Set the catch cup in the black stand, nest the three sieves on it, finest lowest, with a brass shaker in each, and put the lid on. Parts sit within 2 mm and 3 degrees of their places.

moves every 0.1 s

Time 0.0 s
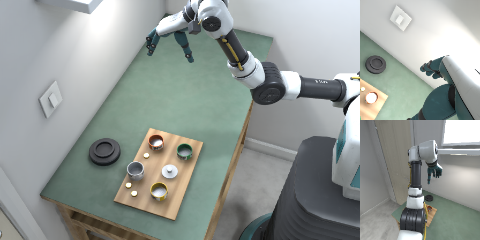C550 R496671456500600500404500529096t515488623i521606624m504606625r487607622l472604602e565686443

R501498499
R502495498
R502486498e503488500
R503477498e505478500
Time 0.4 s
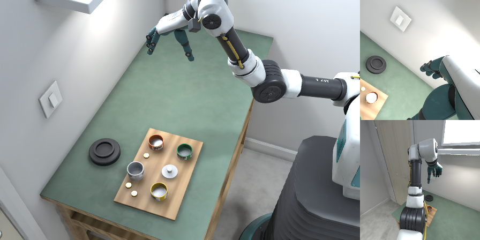C550 R497668455500600500404500529096t515488623i521606624m504606625r487607622l472604602e565685443

R503470499e506470500
R501475498e505473500
R499480499e504477500
R498489499
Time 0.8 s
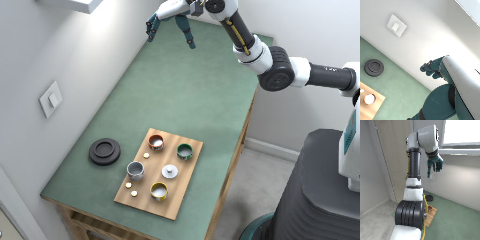C550 R497658455500600500404500529096t515488623i521606624m504606625r487607622l472604602e567673443

hold
hold
hold
hold
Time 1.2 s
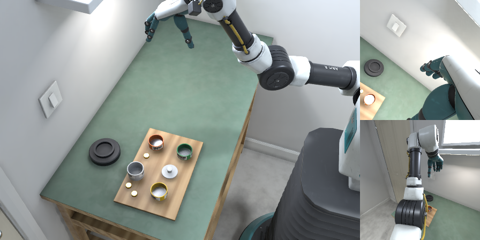C550 R496659456500600500404500529096t515488623i521606624m504606625r487607622l472604602e568672443

hold
hold
B501501506
B502504518
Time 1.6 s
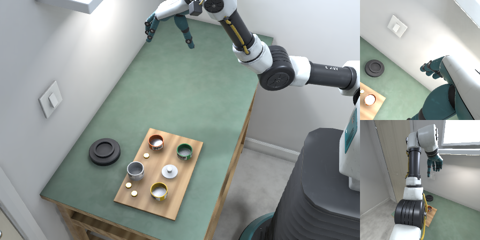C550 R496658454500600500404500528096t515488623i521606624m504606625r487607622l472604602e567672442

R500499498 B504508532
B506511544
B507513555
B508515564
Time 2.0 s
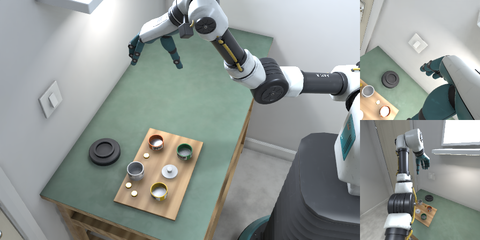C550 R487659429500600500401500514096t515488623i521606624m504606625r487607622l472604602e560672430

B509517572
B509518576
B509518577
B509518576
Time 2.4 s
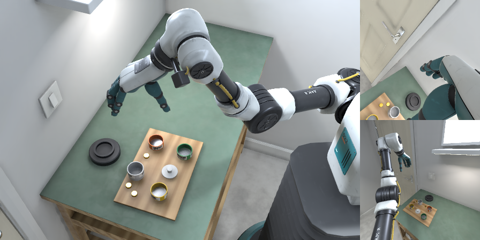C550 R480659388500600500400500492096t515488623i521606624m504606625r487607622l472604602e551672405

B509518573
B508516567
B507514558
B506511547
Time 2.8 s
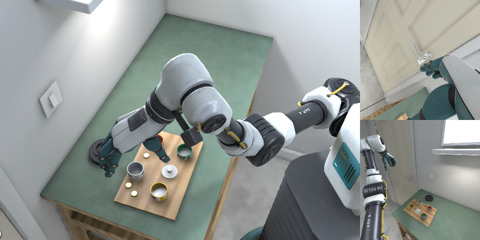C550 R481659353500600500403500474096t515488623i521606624m504606625r487607622l472604602e548672382

B505508535
B503505521
hold
hold
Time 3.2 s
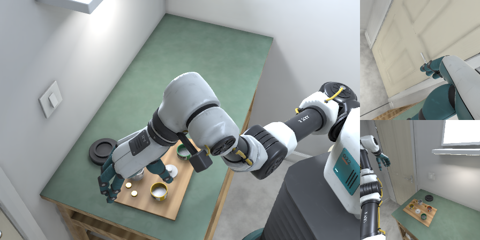C550 R483659343500600501405500469096t515488623i521606624m504606625r487607622l472604602e548672374

hold
hold
hold
hold
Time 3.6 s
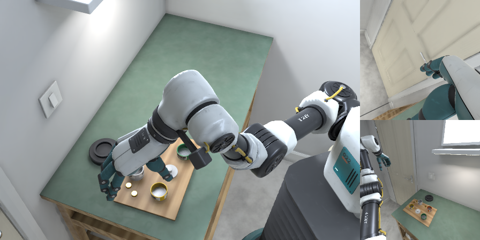C550 R482659344500600500405500469096t515488623i521606624m504606625r487607622l472604602e548672374

hold
hold
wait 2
Ri501500500r500487501l500497502
Ri502500500m501500500r500460494l502476507
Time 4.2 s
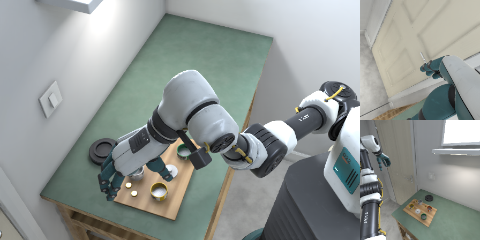C550 R483659344500600500405500469096t515488623i521606624m504606625r488604622l472604603e548672374

Ri502500500m502500500r502439468l506444494
Rr503450451l507439465
Rr502476453l504463454
Rr501496474l501491465
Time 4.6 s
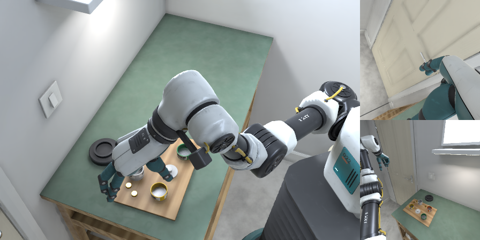C550 R483659344500600500405500469096t515488623i523606624m506606625r490540576l479538575e548672374

Rr500500491l500500488
Rt500502501i501497501m500498500r500500498l501501495
R500503503t500512501i501485501m500488500
R497510508500499500500t500511501
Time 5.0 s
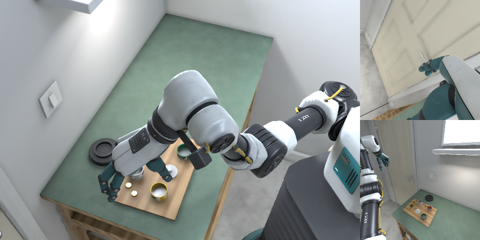C550 R482659344500600500405500469095t515492624i524600626m506602625r490540566l479539560e548672374

R491519515500498500500t500512501m500488500
R486526521500498500500t500508501i499500500m500497500r500500499l500500499
R482532526500497500500t500502500i499500500m500499500
R481535528500496500500t500506500i500495500m500497500
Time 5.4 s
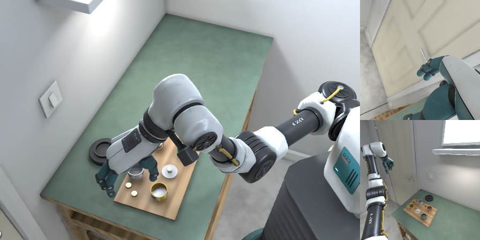C550 R477669352500600500406500466074t515504625i523592626m506593625r490540566l479539559e543683377

R480537530500496500500t500516499i500489500m500491499r500501498l500500498
R481537531500496500500t500499500i500501500m500499500r500500499l501500500
R483538532501495500500i500504500m501502500r500500501l500500501
R485537534501495500500
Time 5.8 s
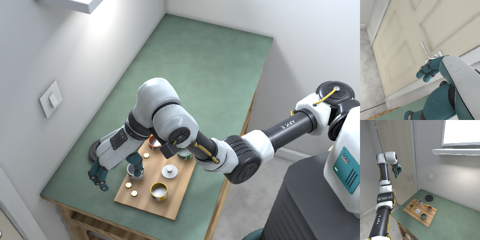C550 R468685365500600500408500460067t515507625i523589626m506590625r490540565l479539559e538697385

R488538534500495500500m500501500
R491539534500495500500
R494540535500495500500
R495539536500495501500
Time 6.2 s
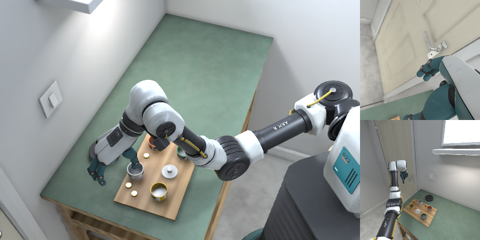C550 R464702379500600500411500454072t515503625i524590626m506591625r490540566l478539560e536711396

R497540538500495500500
R498540537500495500500
R500541537500495500500
R503541538500495500500
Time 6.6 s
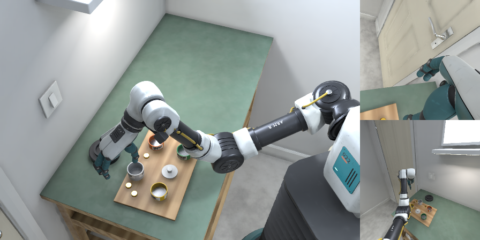C550 R462719395500600500415500447072t515503625i524590626m506591625r490540566l478539560e537726411

R505540539500495500500
R506539540500495500500
R507539538500496500500
R508540536500496500500
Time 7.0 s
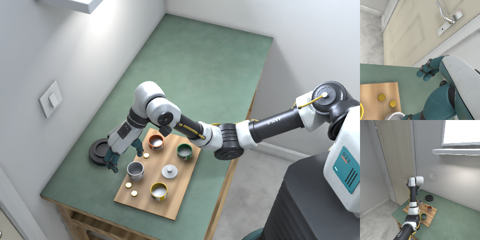C550 R464736411500600500419500442072t515503625i524590626m506591625r490540566l478539560e542738431

R507536531500497500500
R506531528500497500500
R505523520
R504518512500499500500
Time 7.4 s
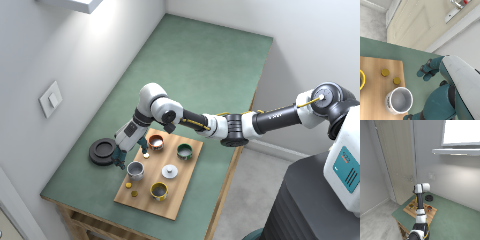C550 R466749422500600500421500438072t515503625i524590626m506591625r490540566l478539560e550744446

R503510504
hold
hold
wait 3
R502497499
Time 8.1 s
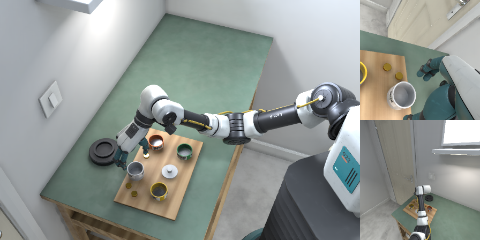C550 R466752424500600500421500438072t515503625i524590626m506591625r490540566l478539560e551745448

R502496499
hold
hold
hold
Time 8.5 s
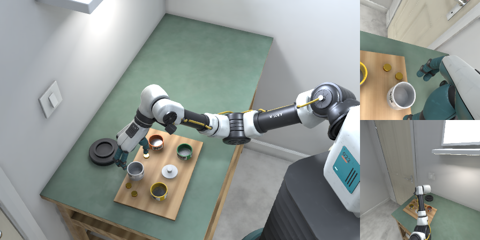C550 R466752424500600500421500438072t515503625i524590626m506591625r490540566l478539560e551745448

R502500498500507500500
R502501498500515500500
R501502497500519500500
R501501497500519501500
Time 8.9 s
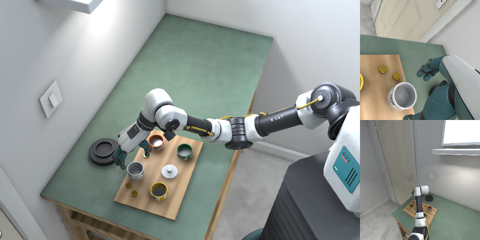C550 R467753423500600500411500455072t515503625i524590626m506591625r490540566l478539560e553747445

R501501498500519501500
R501501499501519500500
R501500498501519500500
R502499497500519500500
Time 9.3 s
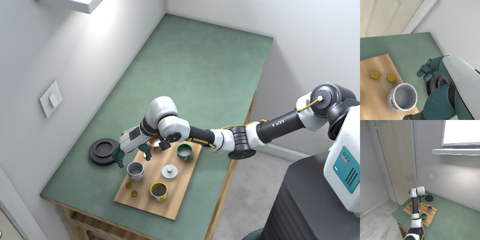C550 R467754423499600500402499481072t515503625i524590626m506591625r490540566l478539560e554751438

R502500497500518500500
R502500498500518500500
R501500498501519500500
R501500498501519500500
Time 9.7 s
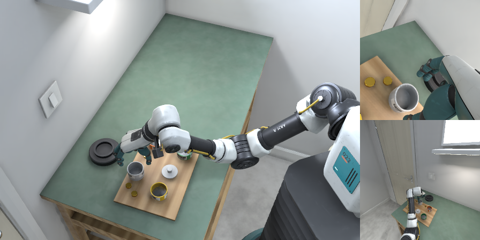C550 R467754422500600500400500507072t515503625i524590626m506591625r490540566l478539560e555752430

R501501498501519500500
R501501498500519500500
R501500499500519500500
R502500499500519500500
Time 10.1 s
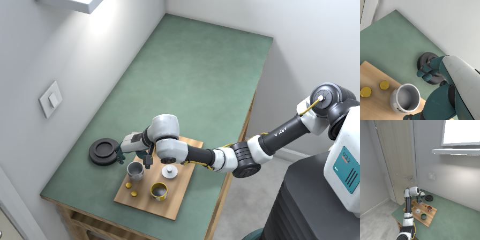C550 R467755422500600500406500533072t515503625i524590626m506591625r490540566l478539560e555752422

R502501499500519500500
R501501499501518500500
R500500498501518500500
R500499498500519500500
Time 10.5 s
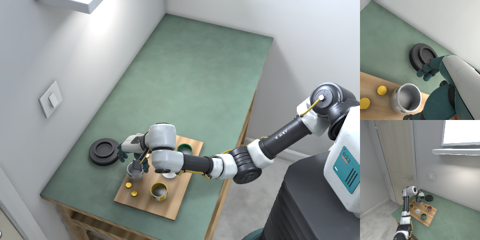C550 R467756421500600500417500556072t515503625i524590626m506591625r490540566l478539560e554751416

R501500499500519500500
R501500499500519500500
R501502499500519500500
R501501499500519500500
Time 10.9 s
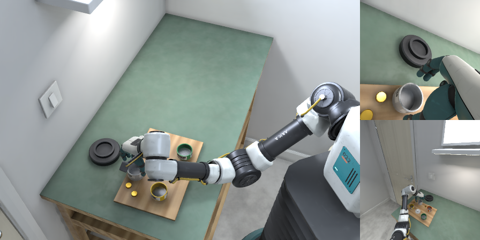C550 R467757421500600500436500577072t515503625i524590626m506591625r490540566l478539560e553748411

R501501499501519500500
R502503499501518500500
R502508498500512500500
R502514498
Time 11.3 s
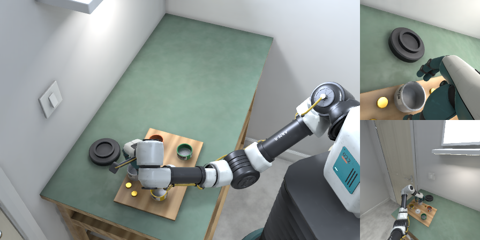C550 R467760420500600500453500588072t515503625i524590626m506591625r490540566l478539560e551745408

R501515499
R502512500
R502506500
hold
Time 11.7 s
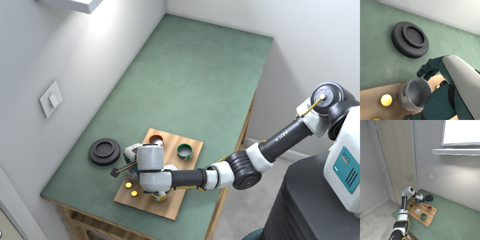C550 R467765420500600500453500588072t515503625i524590626m506591625r490540566l478539560e552747409

hold
hold
Rt500510500i500489500m500488500
hold
Rt500509500i500489500m500488500
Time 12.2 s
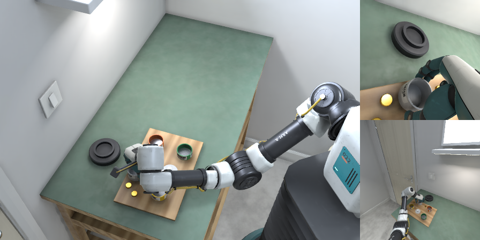C550 R467765420500600500453500588054t515511625i524580626m506580625r490540566l478539560e552747409

Rt500509500m500495500
Rt500498500i500495500m500495500
Rt500502499i500499499m500499499
Rt500507499i500496499m500496499r500500498l501500498
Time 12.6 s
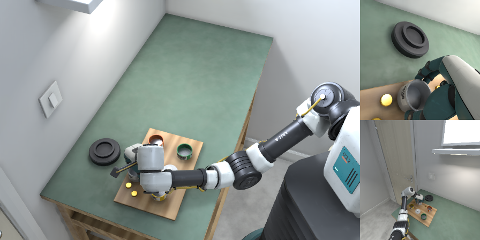C550 R467765420500600500453500588051t515511625i524577625m506577625r490540566l478539560e552747409

Rt501514499m500496499r500500497
Ri499495500l501501497
Rt501514499i499493500m500492499r500500497
Ri499491499r500500497l501500497
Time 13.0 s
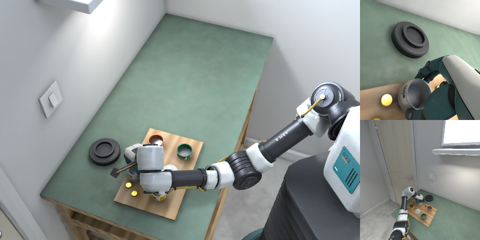C550 R467765420500600500453500588049t515513625i524577626m506577625r490540562l479540556e552747409

Rl500500498
R501493500r500500497l500500498
R501485500i499493499l500500498
R494478506500498501500
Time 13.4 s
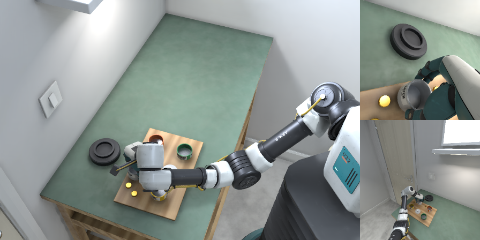C550 R467762421500600500452500588049t515513625i524576625m506576626r490540559l479540554e552746409

R484476515500493500500r500501498l500501498
R475479522500488500500
R472485523500484500500
R473491521500482500500r500501499l500501499
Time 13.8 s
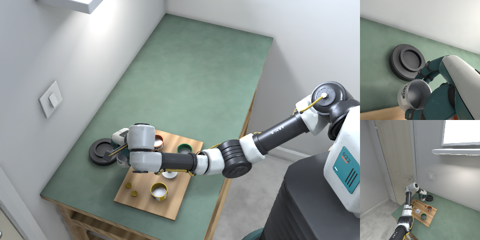C550 R457755429501600500438500578049t515513625i524576625m506576626r490541558l478541552e545741415

R474493520500481501500
R474493521500481501500
R474494521500481501500r499501499
R473495521500481501500
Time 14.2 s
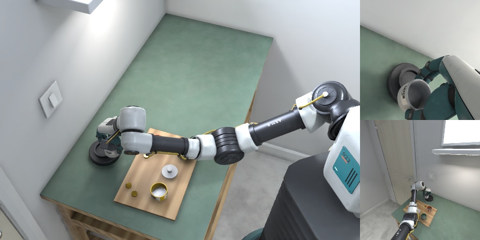C550 R445754438501600500419500559049t515513625i524576625m506576626r490542556l478542551e540735423

R472497521500482501500
R477502517500486501500
R488508510500492501500
R497511503
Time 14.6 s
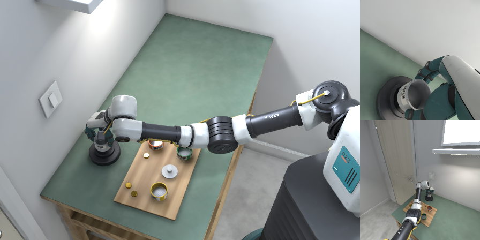C550 R437756444500600500411500545049t515513625i524576625m506576626r490542556l478542551e536729429

hold
hold
hold
hold
R502499499
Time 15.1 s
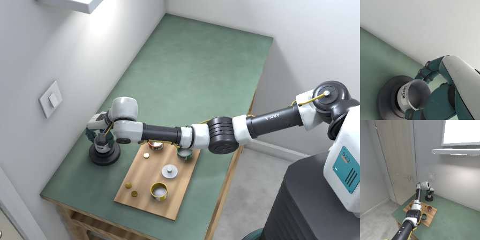C550 R437757444500600500411500545049t515513625i524576625m506576626r490542556l478542551e537729429

R502501499
R501502499
R501503499
R501503499
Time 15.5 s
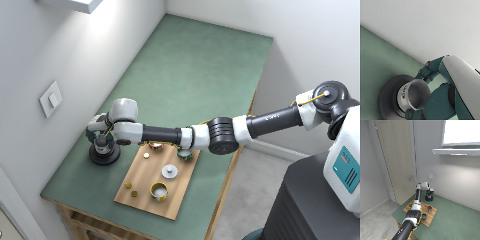C550 R437759444500600500411500545049t515513625i524576625m506576626r490542556l478542551e537730429

R502503500
R502503500
R502503500
R501504499
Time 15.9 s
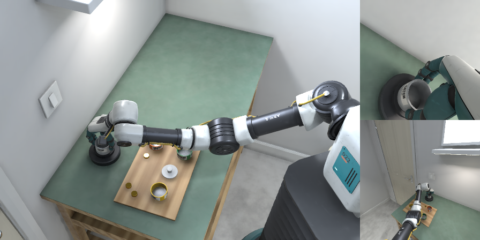C550 R437761444500600500411500545049t515513625i524576625m506577626r490542556l478542551e537731429

R501505499
R501503498
R502501499
hold
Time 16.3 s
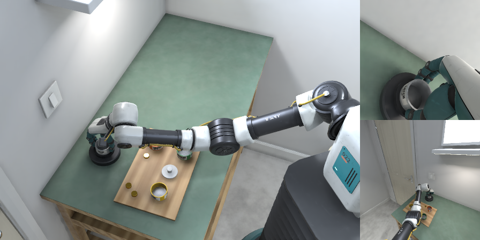C550 R437762444500600500411500545049t515513625i524576625m506577626r490542556l478542551e538731429

hold
Rt501511499i500495500m500494499
Rt500504500i500498500m500498500
Rt500499500i500501500m500501500
Rt500497500i500503500m500503500
Rt500495500i500505500m500505500
Rt500487499i500515499m500516499r500500503l500499501
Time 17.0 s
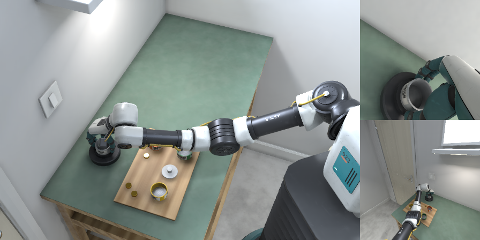C550 R437763444500600500411500545058t515509625i524581626m506581626r490542556l478542551e538731429

Rt500491500i500512500m500513500r500499504l501497503
Rt500495500m500508500r500500505l501498505
R502496499m500501500r500500504l501499503
R503487498t500501500r500500503l500500502
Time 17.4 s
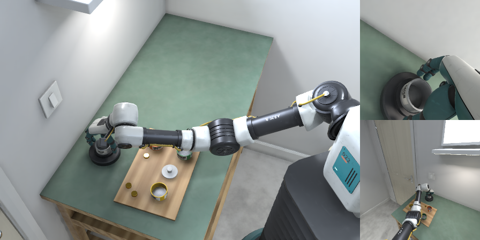C550 R437762444500600500411500545076t515501625i524592626m506592626r490542562l479539556e538731429

R506478494l500500502
R511473479500498500500r500500502
R516476464500495500500r500500502
R520476455501493500500l500500502
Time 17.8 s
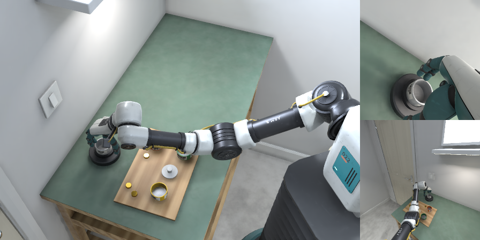C550 R442753435499600500409499541075t515502625i524592626m506592625r490542564l478539558e539733426

R523475453501491500500r500499501
R527475454500490500500
R531477458500490499500r500499501
R537476462500489499500
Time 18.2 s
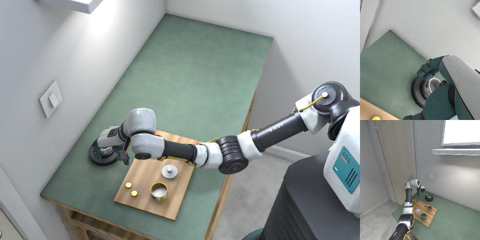C550 R453744417499600501404499529075t515502625i524592626m506592625r490540566l478539559e543738417

R543476466500489499500
R548476471500489500500
R552479475500488499500
R554485479500488499500
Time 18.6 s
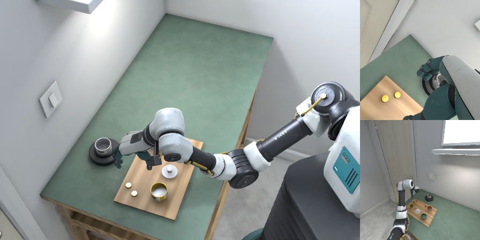C550 R472736406499600501401499513075t515502625i524592626m506592625r490540566l478539559e549744408

R552495482500489499500
R543517487500490499500
R529538492500490499500
R515549497500492499500
